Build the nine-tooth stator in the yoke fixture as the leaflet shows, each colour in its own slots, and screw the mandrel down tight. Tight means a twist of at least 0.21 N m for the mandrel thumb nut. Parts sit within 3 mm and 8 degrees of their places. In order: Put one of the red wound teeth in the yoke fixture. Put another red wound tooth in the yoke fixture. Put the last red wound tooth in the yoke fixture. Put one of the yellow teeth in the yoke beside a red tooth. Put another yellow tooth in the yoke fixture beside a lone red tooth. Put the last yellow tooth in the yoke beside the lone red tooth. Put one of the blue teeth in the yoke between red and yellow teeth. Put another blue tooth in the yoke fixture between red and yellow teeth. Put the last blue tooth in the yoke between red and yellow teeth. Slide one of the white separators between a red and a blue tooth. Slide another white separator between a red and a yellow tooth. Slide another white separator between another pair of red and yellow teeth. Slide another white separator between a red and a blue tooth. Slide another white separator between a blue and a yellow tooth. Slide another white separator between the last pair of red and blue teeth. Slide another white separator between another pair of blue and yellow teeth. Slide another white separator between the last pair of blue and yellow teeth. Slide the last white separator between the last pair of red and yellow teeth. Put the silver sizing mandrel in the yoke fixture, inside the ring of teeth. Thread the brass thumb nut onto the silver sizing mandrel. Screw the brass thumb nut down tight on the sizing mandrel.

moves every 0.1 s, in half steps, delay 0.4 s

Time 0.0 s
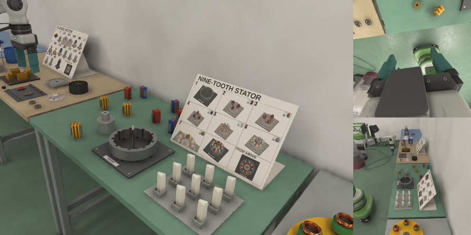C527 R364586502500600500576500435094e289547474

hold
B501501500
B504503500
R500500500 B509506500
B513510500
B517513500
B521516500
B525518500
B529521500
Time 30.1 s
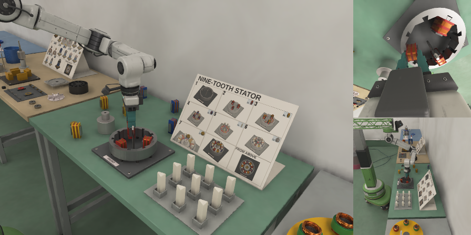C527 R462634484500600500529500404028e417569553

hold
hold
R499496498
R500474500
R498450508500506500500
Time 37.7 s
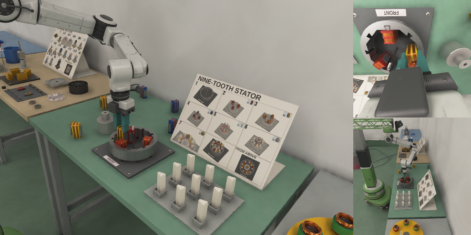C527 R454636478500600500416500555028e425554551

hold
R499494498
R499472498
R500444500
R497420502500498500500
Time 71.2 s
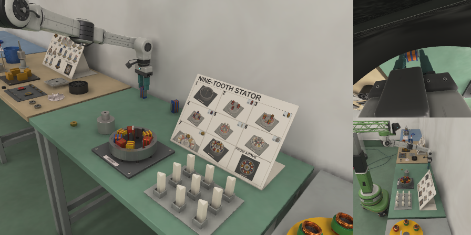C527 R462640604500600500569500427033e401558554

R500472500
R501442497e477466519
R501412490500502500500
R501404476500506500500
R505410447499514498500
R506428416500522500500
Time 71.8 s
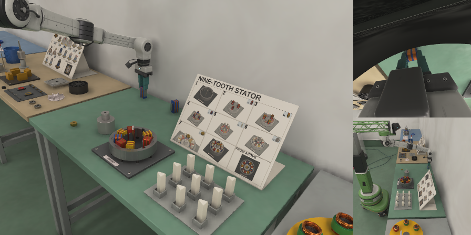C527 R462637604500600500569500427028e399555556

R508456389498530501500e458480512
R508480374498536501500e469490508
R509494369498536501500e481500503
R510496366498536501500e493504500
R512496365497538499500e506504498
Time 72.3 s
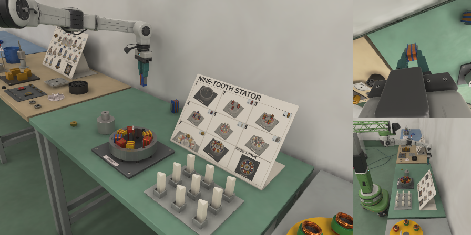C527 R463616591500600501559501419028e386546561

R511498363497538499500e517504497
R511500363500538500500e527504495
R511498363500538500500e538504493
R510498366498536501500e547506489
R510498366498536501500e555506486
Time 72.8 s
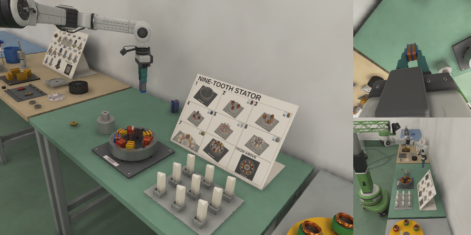C527 R466615557500600500530500404028e384546562

R510498366500538500500e564508481
R510498366500538500500e572508476
R511496368500536500500e580508469
R509500369498536501500e584504464
R508508381497534499500
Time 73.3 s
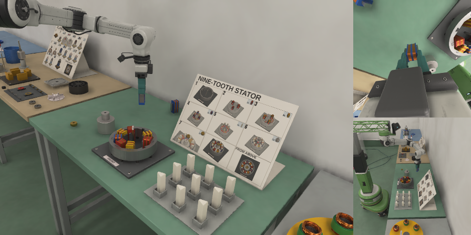C527 R469615521500600500496500400028e398547558

R507518399499528498500
R504532439500516500500
R501540476
R501528497
hold
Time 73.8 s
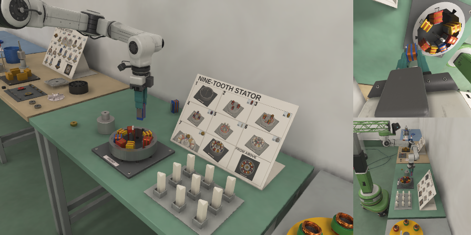C527 R471617486500600500463500407028e418550549

hold
hold
R499500503
R499502503
R501508502
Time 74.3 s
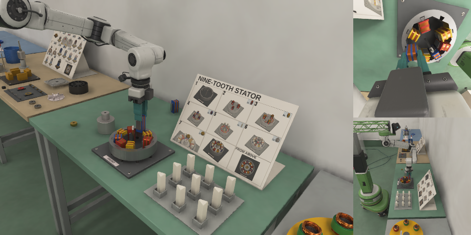C527 R472623483500600500460500408028e420554546

R500514500
R500514500
R500512500
R500514500
R500514500
R500508500
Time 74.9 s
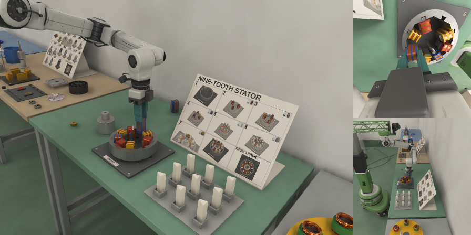C527 R472626483500600500460500408028e419555546

hold
hold
R498500501e499494503
R498494501
R498492501
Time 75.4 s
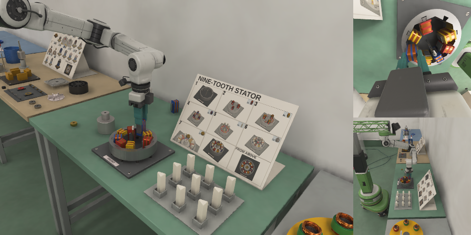C527 R472627483500600500460500408028e419556546

hold
hold
R500502500
R499508498
R499510498
R500506500
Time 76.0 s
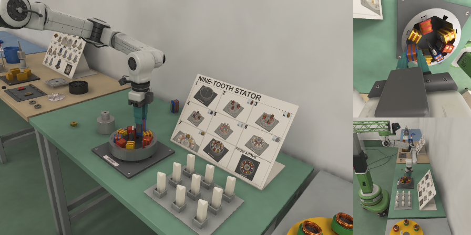C527 R472627483500600500460500408028e419555546

hold
hold
hold
R500514500
R500532500
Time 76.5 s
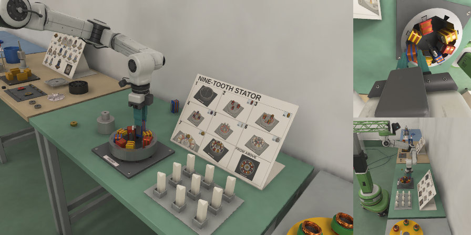C527 R472629483500600500460500408028e419557546

R500540500
R500538500500500500515
R500522500500502500511
hold
hold
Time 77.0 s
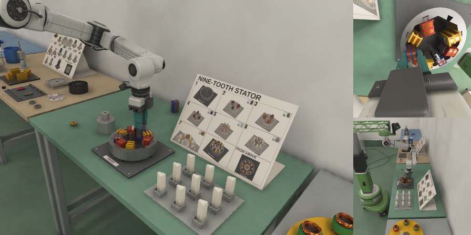C527 R472635483500600500460500408028e419560545

hold
hold
R499496498
R500478500e503484505
R500456500e505472508
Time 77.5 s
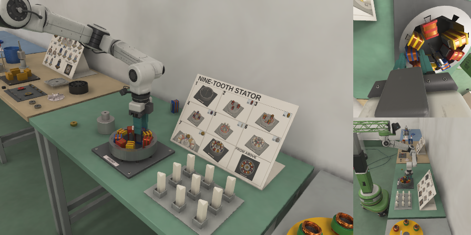C527 R472637483500600500460500409039e418561544

R500434500e505466511
R499424498e506460513
R500432500
R500452500
R500476500500500500500
R500492500
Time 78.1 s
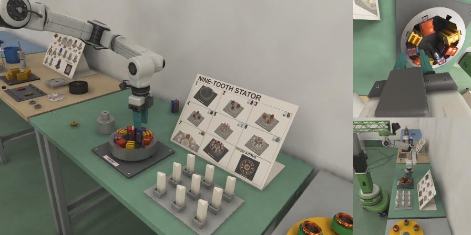C527 R472627483500600500460500409039e420554546

hold
hold
hold
hold
hold
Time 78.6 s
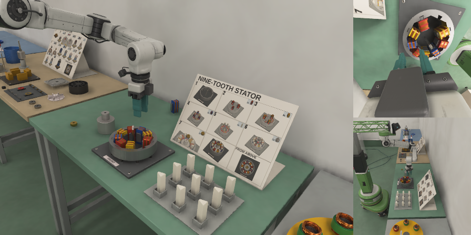C527 R472619483500600500460500408039e420551547

hold
R498500501
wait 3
B500497500
B499489500
R501500497 B498479500
B497470500
B496462500
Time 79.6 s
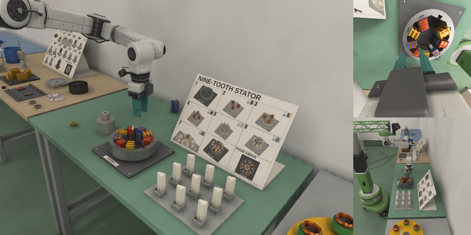C527 R472619483500600500460500408039e420551547

B495456500
B495451500
B495449500
B495451500
B496454500
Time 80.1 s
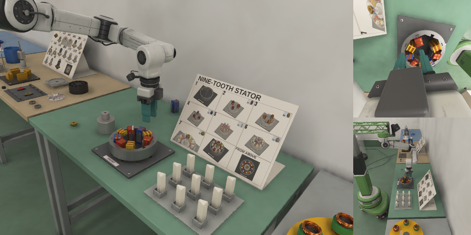C527 R484619470500600500460500408039e433551534

B496460500
B497468500
B498477500
B499488500
hold
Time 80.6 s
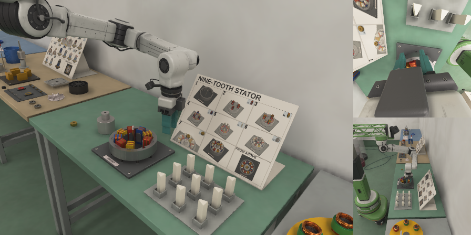C527 R503619451500600500460500408039e451551515

hold
hold
hold
hold
R495502527501504502507 B500500500
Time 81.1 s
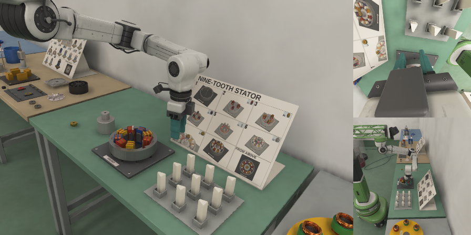C527 R507619447500600500460500408039e455551511

R490506556503508501500
R484510588504512502500
R479512610505518504500
R480514622505518504500e429478538
R479514624505518504500e431474534
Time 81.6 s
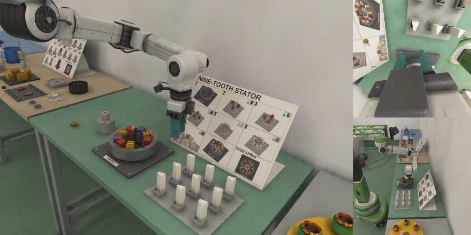C527 R506619452500600501457501410039e452550513

R483512627505520504500e437476528
R486510627505520504500e445482521
R491508629506520506500e456482516
R496506628506520506500e467482511
R501504629506520506500e481482507
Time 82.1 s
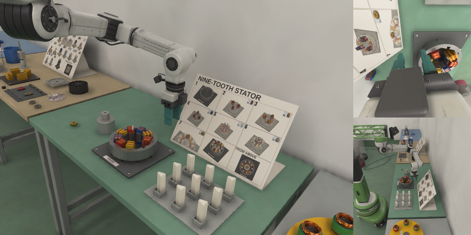C527 R501623484496600505443502418046e434545522

R506502629505518504500
R510502628505520504500
R513500629506520506500
R517500629506520506500
R518500626506520506500e537498491
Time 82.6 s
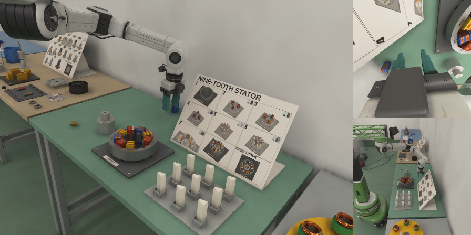C527 R500625518493599510429502430046e427541525

R516504620505518504500e545502488
R516508608505516504500
R512522575504512502500
R508530540504506502500
R504522514503502501500
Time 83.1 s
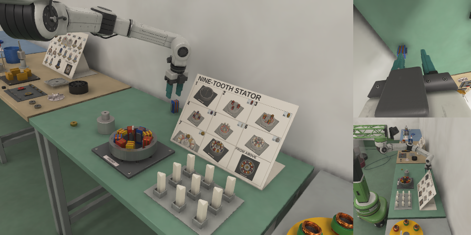C527 R504625555490598516417500444046e433542523

hold
hold
hold
hold
R503520501500498500500
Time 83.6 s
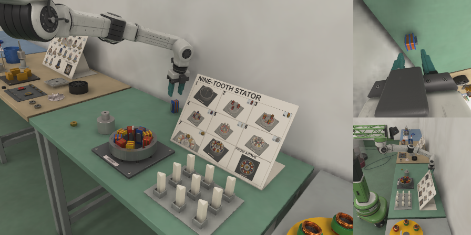C527 R505630563489598517415500448046e440546520

R504542500500496500500
R503548498
R499538498500498500460
R500522500500500500460
R503508501502500499460
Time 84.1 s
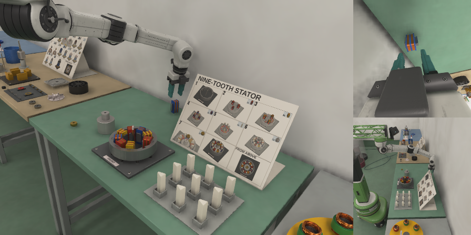C527 R506634563489598517415500447046e442549518

R500500500502500499460
R497498499500500500465
R500498500
hold
hold
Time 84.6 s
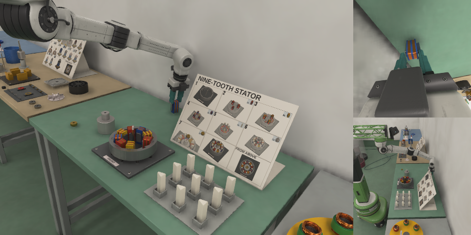C527 R506640563489598518416500446028e444552517

hold
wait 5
R500470500
R499440498
R497412492500496500500e470442524
R492404476500490500500e467436526
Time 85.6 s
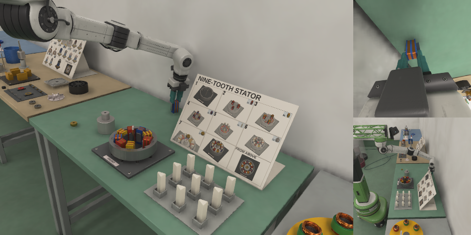C527 R506640563489598518416500446028e444552517

R484412449500476500500e461440525
R473430420498462501500e452450521
R464458395498452501500e454468517
R460480381498446501500e458484512
R459492372498442501500e468494509
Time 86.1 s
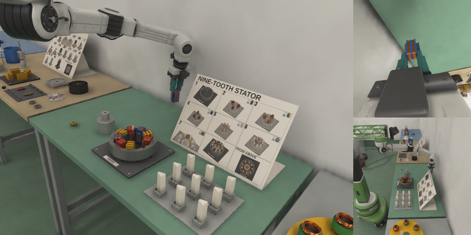C527 R504620558488598517421501439028e436539522

R460498369498440501500e471502506
R460498369498440501500e479508504
R458498370498440501500
R460498369498442501500
R460500369498442501500e490524499
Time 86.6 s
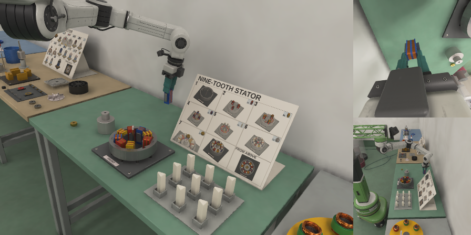C527 R495614527482598509458501409028e426535526

R460500369498440501500e490526499
R458500370498440501500e493532497
R460500369498440501500e501534494
R461500371498442501500e507536493
R463508381498446501500e511540491
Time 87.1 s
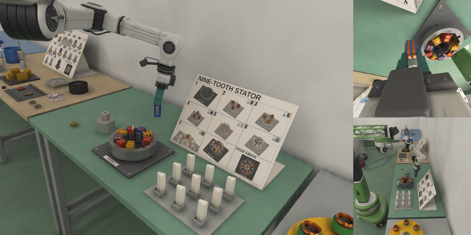C527 R484614493480598499510501400028e422540526

R469520399498454501500
R482532438498472501500
R493540474
R497528495500498500500
R500510500
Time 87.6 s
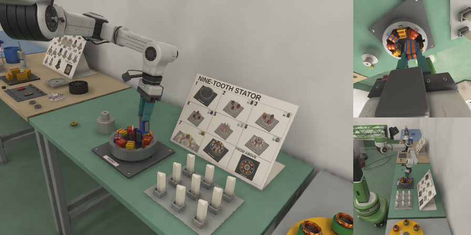C527 R475616463483598489556500417028e423550524

hold
hold
hold
R501496497
R501498494
R501500494
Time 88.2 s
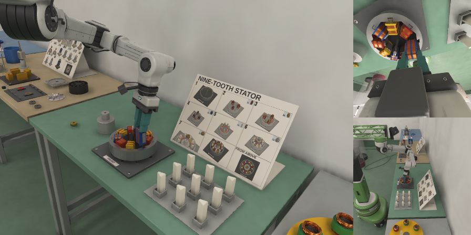C527 R474622460483598488559500420028e424555522

R501504497
R501510497
R501514497
R500514500
R500512500
R500512500
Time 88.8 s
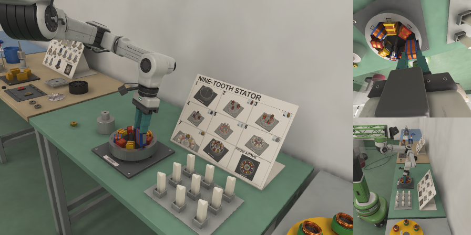C527 R474623459483598488559500420028e424556522

R500514500
hold
R500508500
hold
hold
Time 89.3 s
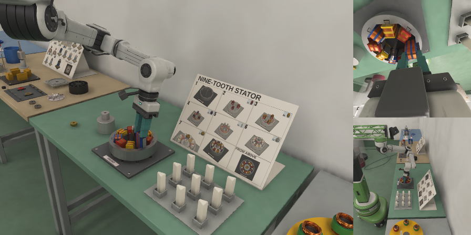C527 R474627459483598488559500419028e424557521

R500500500
R500494500
R500492500
hold
R501498502
R501502502
R500506500
R499510498e500500500
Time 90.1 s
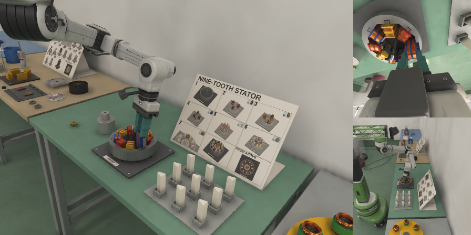C527 R474626459483598488559500419028e424557521

hold
hold
R500508500
hold
R500508500500500500500
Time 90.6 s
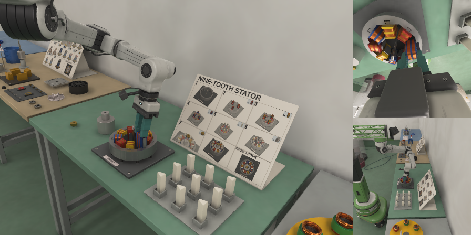C527 R474627459483598488559500420028e424557522

R499504498
R499496498
R499492498
R497492499
R496496498
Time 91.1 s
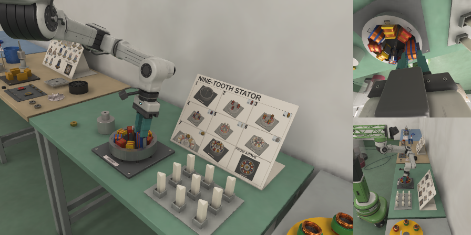C527 R474627459484598487559500420028e424557522

R499500498
R499504498
R500510500
R500510500
hold
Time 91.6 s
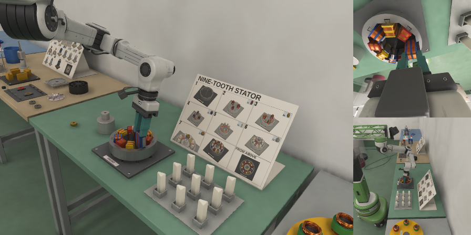C527 R474626458483598488559500420028e424557522

hold
R500500500
R500494500
R501492502
hold
R500498500
R500502500
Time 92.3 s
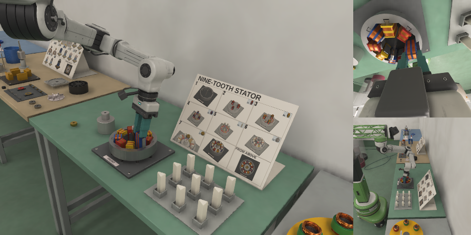C527 R474627458483598487559500420028e424557522

R502508499
R502510499
R500506500
hold
hold
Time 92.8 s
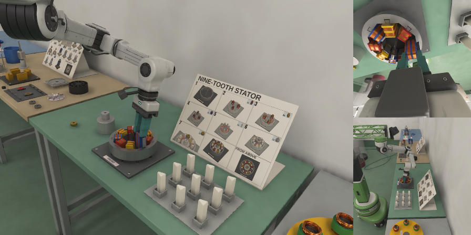C527 R474627459483598488559500420028e424558521

hold
R500516500
R500534500
R500540500e501516494
R500536500500500500515e501514494
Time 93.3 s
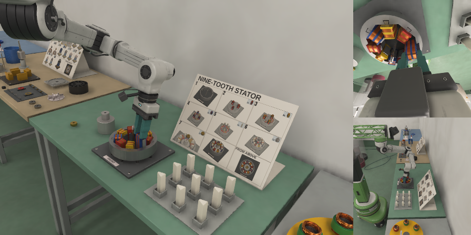C527 R474628459483598487559500420028e423558521

R500522500500500500511e501508497
hold
hold
hold
hold
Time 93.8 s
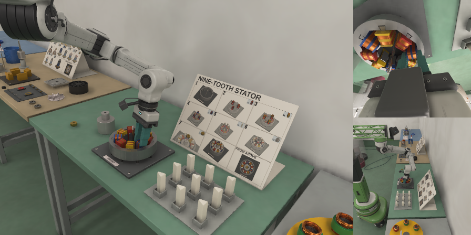C527 R474637459483598487559500419028e423562520

R500494500
R500468500
R502440499
R508420490502498499500
R521416477503496498494e538462504
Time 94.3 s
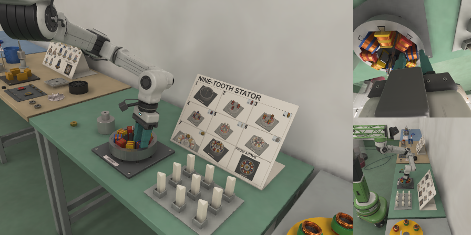C527 R474637459483598487559500419039e423562520

R550442447507492493500e582478484
R579474419510488489500e618498461
R595494403511486488504e637510440
R597500399510486486500e634508427
R593512404509486485500
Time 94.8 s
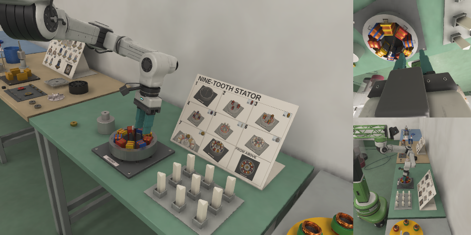C527 R479619453486599490562501421039e432554520

R582524416509486485500
R552540444
R525546472504496495500
R507534493501498497500
hold
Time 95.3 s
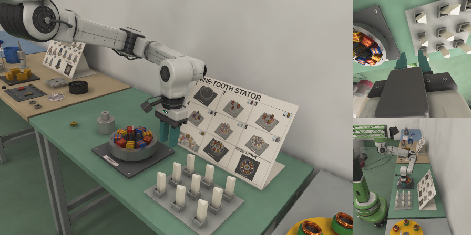C527 R503621429498600499571501430033e464557502

R501502502
hold
hold
hold
R497518499e501502497
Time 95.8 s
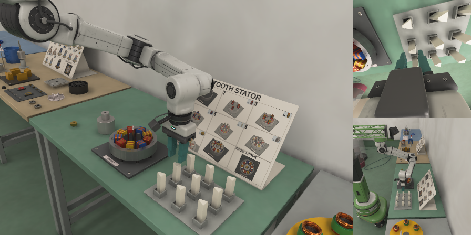C527 R506627426500600500573500431033e467561498

R496538498
R498542497
R502534499500500500467
R500520500
hold
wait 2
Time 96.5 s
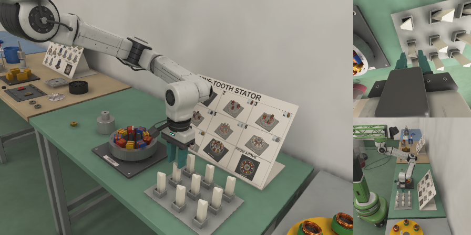C527 R506634425500600500573500431033e466564497

hold
hold
R500468500
R498438501e509466511
R492412510500498500500e506452520
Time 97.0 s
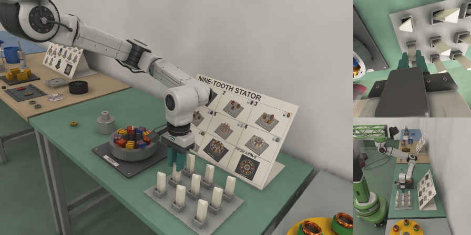C527 R506636425500600500573500431022e466565497

R482404523500496500500e493448530
R463416550500492500500
R444438576501490502500
R429466597501488502500
R421486607501486502500e374486577
